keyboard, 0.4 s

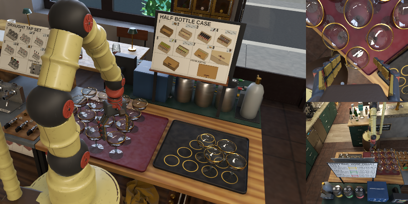R -121 800 960, 0 100 0, 86 0 51, 110. Camera 944, 4 54 84, 100 -7 0

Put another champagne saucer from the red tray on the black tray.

> d2 f2 w1
